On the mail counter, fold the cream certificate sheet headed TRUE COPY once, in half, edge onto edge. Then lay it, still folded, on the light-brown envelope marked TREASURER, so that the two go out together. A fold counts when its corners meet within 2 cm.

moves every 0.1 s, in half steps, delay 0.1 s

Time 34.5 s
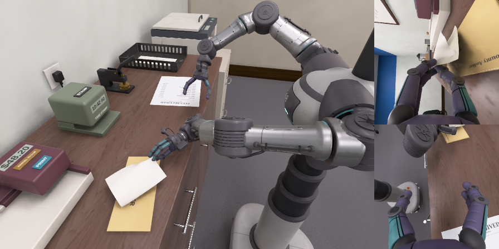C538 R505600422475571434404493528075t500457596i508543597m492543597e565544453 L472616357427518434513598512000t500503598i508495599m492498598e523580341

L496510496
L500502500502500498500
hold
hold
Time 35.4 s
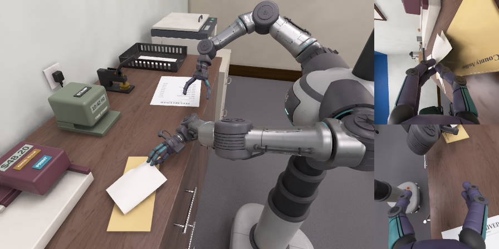C538 R505600422475571434404493528075t500457596i508543597m492543597e565544453 L471618356430525433518597517000t500505597i508493599m492496598e523581341

hold
Lt500502499i500501499
Lt500501499i500502499
hold
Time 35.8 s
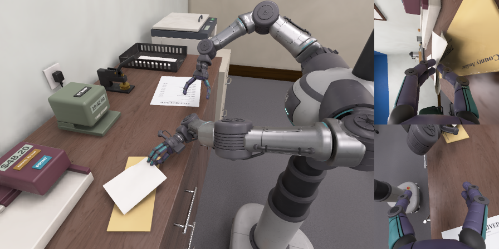C538 R505600422475571434404493528075t500457596i508543597m492543597e565544453 L471618356430525433518597517002t500507597i508493598m492494598e523581341

hold
Li500501499
hold
hold
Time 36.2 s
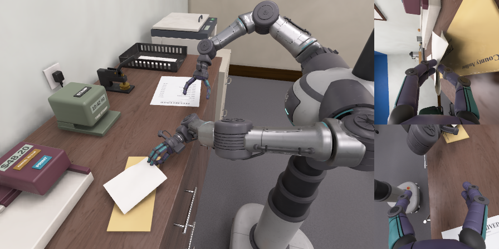C538 R505600422475571434404493528075t500457596i508543597m492543597e565544453 L471618356430525433518597517001t500507596i508496596m492494598e523581341

hold
L502510500508500492500
L502522500517500483500
L502526498519500481500
L502522498515500485500
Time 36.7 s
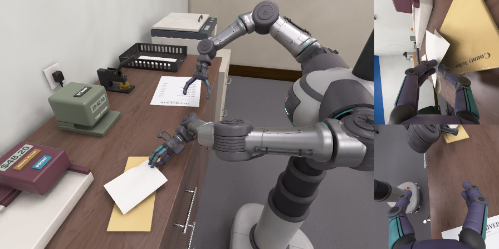C538 R505600422475571434404493528075t500457596i508543597m492543597e565544453 L472621356432535435526594524001t500507596i508496596m492494598e522581340

L502512500510500491500
hold
hold
hold
L500496498508500492500t500503500i500495501m500497499
